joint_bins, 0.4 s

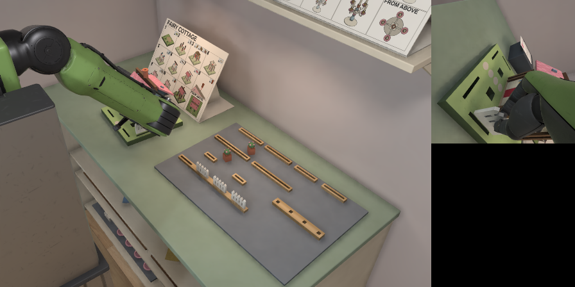R joints -20 43 87 -34 22, 378 -515 891, 1 -47 -88, 100 -6 5, 0, tips 16 41 124, 16 57 125, 7 45 63, -10 43 55. Torso joints 890. Base. Camera -804 22 1859, 61 -46 -64, -59 -81 1

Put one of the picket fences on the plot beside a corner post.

130 125 124 131 125 0 128 128 128 128 128 128 128 128 128 128 128 128 128 128 128 128
